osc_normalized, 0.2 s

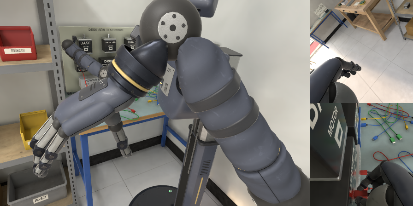R 511 -652 203, 29 -55 -78, -95 -4 -32, 0, tips 11 38 122, 16 59 126, 6 45 63, -10 43 56, -22 41 51. L 387 473 441, 0 0 -100, -100 0 0, 96, tips 15 12 123, 21 -106 124, 4 -106 125, -13 -107 122, -28 -104 102. Base. Camera 360 731 666, -24 -86 -46, -97 22 9

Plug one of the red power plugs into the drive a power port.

[0.000, 0.000, 0.000, 0.000, 0.000, 0.000, 1.00, 0.008, -0.002, 0.003, 0.000, 0.000, 0.000, 0.000, 0.000, 0.000, 0.000, 0.000, 0.000, -0.003, 0.006, 0.001, 0.000, 0.000, 0.000, 0.000, 0.000, 0.000, -1.00, 0.000, 0.000, 0.000, 0.000, 0.000, 0.000, 0.000, 0.000, 0.000, 0.000, 0.000, 0.000, 0.000, 0.000, 0.000, 0.000, 0.000, 0.000]
